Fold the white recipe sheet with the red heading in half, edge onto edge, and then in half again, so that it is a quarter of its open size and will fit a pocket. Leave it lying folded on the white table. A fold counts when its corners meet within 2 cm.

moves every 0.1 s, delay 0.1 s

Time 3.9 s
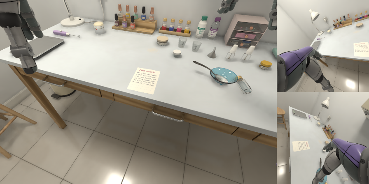C546 R561523330500600500457500590096t515488623i521606624m504606625r487607622e616488249 L460525299500600500543500410096t515512623i521394624m504394625r487393622e405496242

hold
Lt507496501i500497499m500499500
Lt537473501i501491496m500491499r500496499
Lt557443487i503475486m500478495r498487495
Lt548419466i505470479m500462483r496472485
Lt508415454i504473478m500466480r496470480
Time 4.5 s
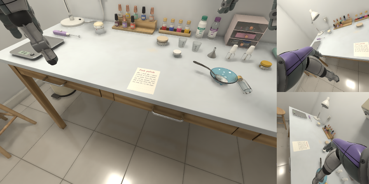C546 R561523330500600500457500590096t515488623i521606624m504606625r487607622e616488249 L460525299500600500543500410080t566472618i523378616m504376622r486383618e406496242

Lt485441465i503485485m500479484
Lt481470481m501492492r499490491
Lm501497497r499496495
Lt493496498
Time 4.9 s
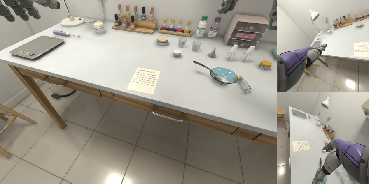C546 R561523330500600500457500590096t515488623i521606624m504606625r487607622e616488249 L460525299500600500543500410030t561399576i526360601m504348603r483356599e406496242

Rt507504501i500503499m500501500 Lt495498500m500499499
Rt537527501i501509496m500509499r500504499 Lt497499500
Rt557557487i503525486m500522495r499513495
Rt549581466i505530479m500538483r497528485
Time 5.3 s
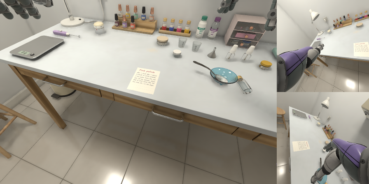C546 R561523330500600500457500590094t541503625i522611622m504613625r487609621e616488249 L460525299500600500543500410028t556396575i526360601m505346602r482356597e405496242

Rt509585454i504527478m500534480r496530480
Rt484559465i503515485m501521484
Rm501509491r498510491
Rt487510496r499505495
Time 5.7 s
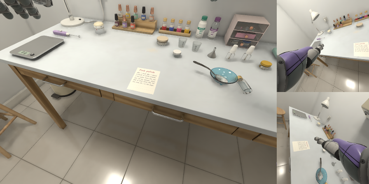C546 R561523330500600500457500590037t570593580i526639603m504650605r484640602e616488249 L460525299500600500543500410028t555396575i526360601m505346602r482356597e405496242

Rt492504499
R497506506502496500500 L506509505502503500500
R492514515504489499500t498502499 L516523512504508500500
R489520522506485498500t500501499 L524532518506512500500
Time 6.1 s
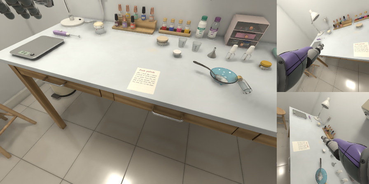C546 R560524331500600501455499590029t556603576i527640601m505654602r483645597e616488250 L461527300500600501541501409028t555396575i526360601m505346602r482356597e406497243

R489521524507484499500 L525534519506512500500
R488521523507483499500 L524534518506512500500
R488521523507484499500t499500500 L524534518507512500500e504520514
R488521523507484498500t501500500 L524534519507513500500e506520514
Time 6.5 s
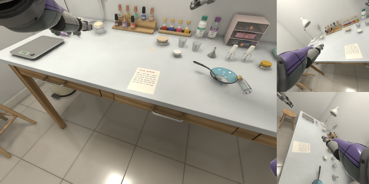C546 R555533341500599511435492576028t556604575i527640601m505654602r483645597e618497262 L471541308500600509524509403028t556396575i527360601m505346602r482356597e407505250

R489521523507484498500t500500499e501513515 L524534518507513500500e507522514
R489520522507484499500e498528525 L524533518507512500500
R488520522506484499500t499500500e497534528 L524534518507512500500
R489522524506484499500e493522525 L524535520507512500500
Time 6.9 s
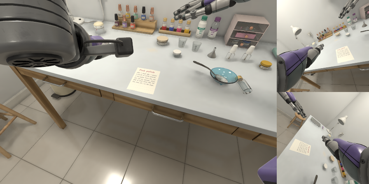C546 R550542351499598521419487557028t556604574i527640601m505654602r483645597e618507273 L482556316502598519506519402028t556396575i527360601m505346602r482356597e411514257

R490521523507484499500e490503519 L523534518507512500500
R489520522507484499500 L523534518507512500500
R489521523507484499500 L523534519506512500500
R489522523507484499500 L522534519506512499500
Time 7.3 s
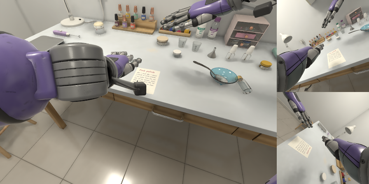C546 R545552363494595530406485531028t555604574i527640601m505654602r483645597e612510284 L494573326506596529485529406028t556396575i527360601m505346602r482356597e417529263

R489522523507484499500 L522535519507511499500e512527507
R489521523507484498500 L518536518506509500500
R490522524507483498500 L514539518503506500500
R490519520506485499500i500503496 L509536516502503500500
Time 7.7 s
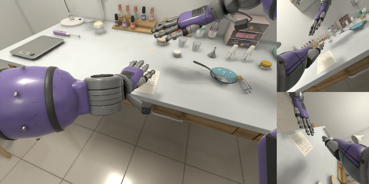C546 R540561373488592537401485506028t555604574i527640601m505654602r483645597e603510295 L503588334511593534471536411028t556396575i527360601m505346602r482356597e422541266

R492515515505489500500 L504529512e511519502
R496509508504494500500e493509509 L501517506
R499504503e499507503 L500506502
hold
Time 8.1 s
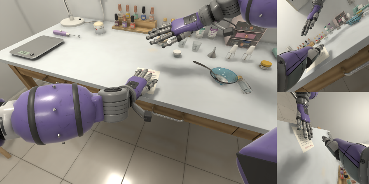C546 R537566379483590541401486491028t555604574i526640601m505654602r483645597e599514299 L505598338512593535470537412028t556396575i527360601m505346602r482356597e425546266

R500499500500500500500
L500500500
hold
L501504502
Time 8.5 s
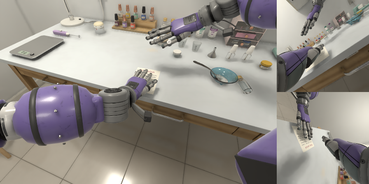C546 R537566379483590541401486491028t555604574i526640601m505654602r483645597e599514299 L505598338512593536470538412028t556396575i527360601m505346602r482356597e425546266

L502511505500500499500
L503514505
L501511502
L500507500
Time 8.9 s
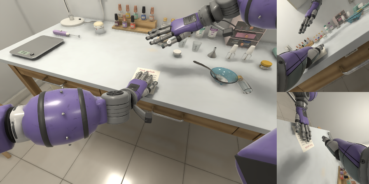C546 R537566379483590541401486491028t555604574i526640601m505654602r483645597e599514299 L506603339513593536470538412028t556396575i527360601m505346602r482356597e427550266

Li500497496
Li500497496
hold
Li500499497
L500502500i500498497
L500504500i500498496
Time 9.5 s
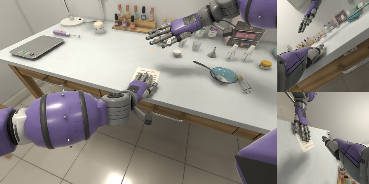C546 R537566379483590541401486491028t555604574i526640601m505654602r483645597e599514299 L506604339513592536470538413029t556396575i527358599m505346602r482356597e427551266

Li500497495
Li501498495
Li501497494m500501501
Li501498496r500500501
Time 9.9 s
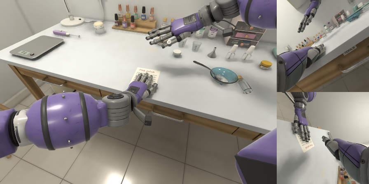C546 R537566379483590541401486491028t555604574i526640601m505654602r483645597e599514299 L506604339513592536470538413031t556396575i527355596m504346601r482355597e427552266

Li500501502m500502502
R492510500499497499500 L495501495
R479526499497491499500e484515516 L487501488499501500500m500502503e485496492
R471537497495488499500e478525521 L480502483499503500500i500501502m499502503e478494488
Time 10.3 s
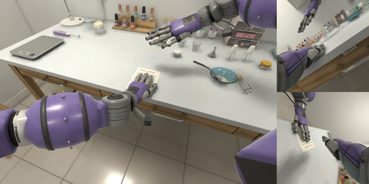C546 R535568379483590540402486489028t555604574i526640601m505654602r483645597e598514301 L505604338513592536470538413031t556396575i527355595m505346600r482355597e426552265

R471541495495488499500e477529519 L478502481499503500500m499503504
R475541493498489500500e481527514 L481501483499502500500r500501502
R479544489499490500500 L485501486499502500500m499504504
R486537491500493500500 L492502492i500501501r500502502
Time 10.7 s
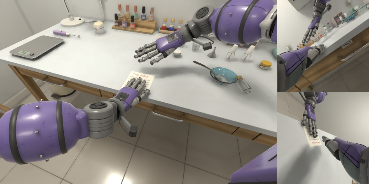C546 R522588376477592530405486471028t555604574i526640601m505654602r483645597e587528310 L496604330514592536466538414031t556396575i527356596m504345601r482354597e415550258

R494524496500497500500 L497502497r500500499
R499515498 Li500501501m500504504r500501500
R500511499 L500500500r500501501
R501509500i502503496 L500496500i499501501
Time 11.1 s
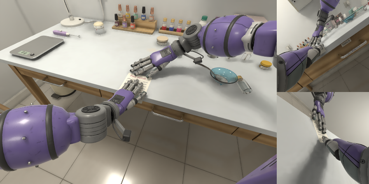C546 R519597374475592529407486467029t555604574i525642598m505654602r483645597e585532311 L495605329515592536466539414030t556396575i527356597m504346601r482355597e414550257

L500490500m500504504
Ri504502497 L495485491498500501500
L489483475497499501500i500499499m500498499r500499499
Ri505501498 L484487460497499501500m500497498e477486482
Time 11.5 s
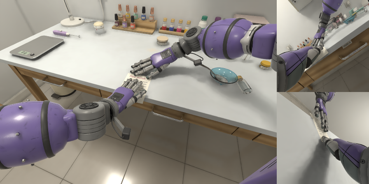C546 R520598374474592529407484467031t555604574i525645595m505654602r483645597e585532310 L493600325514593534466536413028t556396575i526357598m504350605r482356598e410546255

Ri505500498 L483494453498499501500m500498498e476494476
Ri505500498 L483501451e477503472
Ri505500497 L485506454499499500500e480509471
Ri504501496 L489518467499498500500e488516477
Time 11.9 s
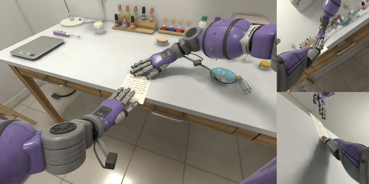C546 R520599374474592529407485467031t555604574i527646594m505654602r483645597e585532311 L486598306513594532467535412030t556396575i526356597m504347603r482355597e400546244

Rt501500501 L494531485e498523486
Ri500499500 L500531504e505519498
Rt500499501i498499502 L505519519e510509510
R500502500t503498502i497499504 L507507525e512501516
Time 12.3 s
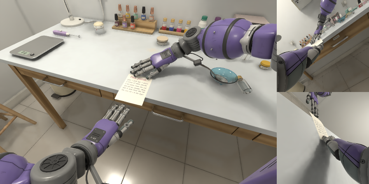C546 R520599374475593529407485467030t554605573i530646591m505654602r483645597e585532311 L484609302512594532468534411030t556396575i526356597m504347602r482355597e402553242

Ri497499504 L507500523e510498515
Ri498496506 L504498515e507498510
Rt503498502i499495506 Le503499504
Rt503498502i499494507
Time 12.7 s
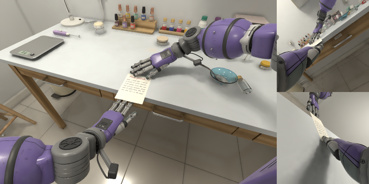C546 R520598374475593528407485467030t554605574i526647593m505654602r483645597e584532311 L487609309512594532468534411030t556396575i526356597m504347602r482355597e404553246

Rt504498501 L500500500
Rt504497501i500495506
Rt505497501i501495506
R502504500499500497500t501499501i501494506 L502496500500498500500
R502506499494500496500t499500501 L507487500500496500500
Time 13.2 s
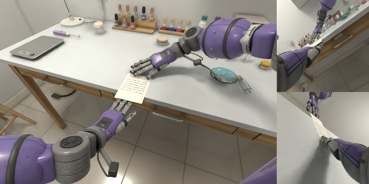C546 R519598374475593528407484467031t557603575i525645596m505654602r483645597e584532311 L487609310512594532469534411030t556396575i526356597m504347602r482355597e405552247

R502506499493501495500t502499500i502494506 L508479500500495500500
R502505499496501496500i503494507 L505477502e503487509
Rt500501499i503493508 L502477504e501482508
Rt498501499i504493508 L502476507
